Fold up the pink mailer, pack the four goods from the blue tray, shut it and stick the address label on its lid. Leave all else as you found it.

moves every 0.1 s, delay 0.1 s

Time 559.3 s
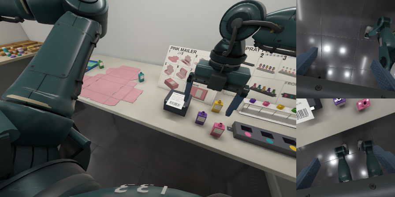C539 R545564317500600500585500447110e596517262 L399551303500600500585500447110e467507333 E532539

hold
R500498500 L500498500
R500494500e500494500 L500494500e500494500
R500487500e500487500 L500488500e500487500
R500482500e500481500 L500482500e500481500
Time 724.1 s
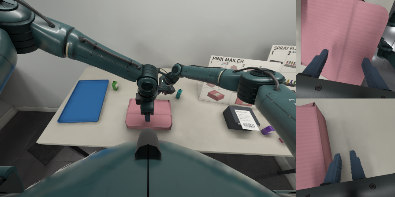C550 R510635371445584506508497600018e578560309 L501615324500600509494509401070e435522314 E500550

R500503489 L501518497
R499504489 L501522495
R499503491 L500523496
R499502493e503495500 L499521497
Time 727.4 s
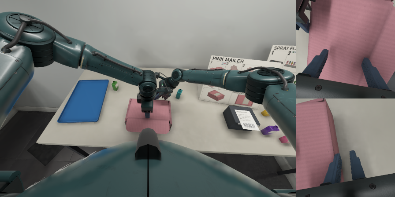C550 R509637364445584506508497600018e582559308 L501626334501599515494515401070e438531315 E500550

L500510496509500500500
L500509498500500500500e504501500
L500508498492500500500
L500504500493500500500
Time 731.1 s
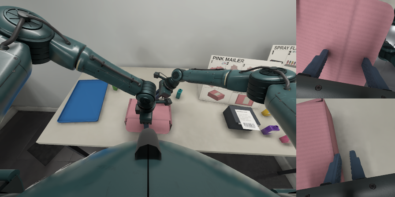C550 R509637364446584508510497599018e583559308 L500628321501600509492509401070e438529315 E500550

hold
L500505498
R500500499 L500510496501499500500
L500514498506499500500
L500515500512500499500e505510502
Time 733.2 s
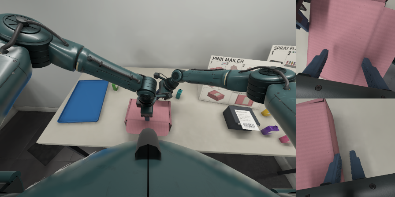C550 R509637364446584508510497599018e583558308 L501624332502598519493519402070e436532315 E500550

L500500508493500500500
L501503506
L501507501504500501500
L499510496510500500500
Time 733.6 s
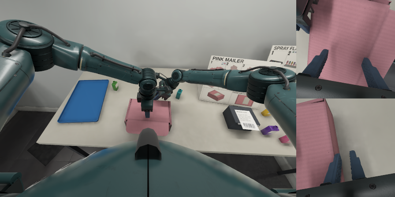C550 R509637364446584508510497599018e583558308 L501624334502600510492510401070e435534316 E500550

L499510494512500499500
L499509496509500499500e505496500
L501508498500500500500e504500500
L501507499493500501500
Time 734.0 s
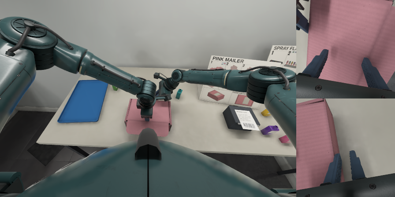C550 R509637364446584508510497599018e583558308 L501629333502597524492524403070e437533316 E500550

L501504499493500500500
hold
hold
hold
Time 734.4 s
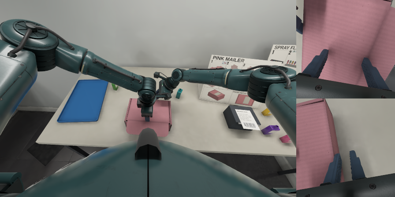C550 R509636364446584508510497599018e583558308 L501629332502599516492516402070e437534316 E500550

L499494502501501500518
L498488501501502500500
L498489489
L497495475500501501500
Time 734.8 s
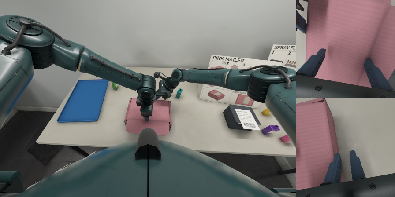C550 R509636364446584508510497599018e583558308 L501627333502598517491517402080e436533316 E500550

L497500467501501500500
L497504465502500500500e504495500
L497508467504500500500e509499501
L498511473507500500500
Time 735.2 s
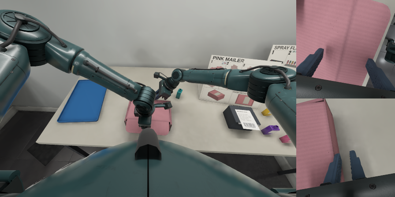C550 R509637364446584507510497600018e583558308 L499627318502598520490520402088e436531315 E500550

L499516487511500499500
L501517500514500499500
L501510504510500499500
hold
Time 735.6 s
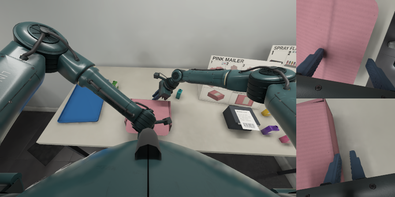C550 R509637364446584508510497599018e583558308 L499634314503593536490536407088e441536316 E500550

L500501500
hold
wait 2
L501499506492500501500
L502496511487499501500
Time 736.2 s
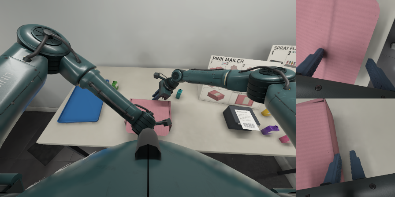C550 R509637364446584508510497599018e583558308 L499634314504593537491537408088e442537316 E500550

L502493512496499500500
L501492508508500499500
L501492507512500499500e506494500
L501492509512500499500
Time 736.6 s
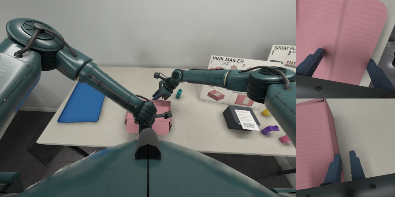C550 R510637364446584508510497599018e583558308 L500632318503595532491532406089e440534316 E500550

L501493512510500499500
L501493514509500499500
L501493516508500499500
L501494517
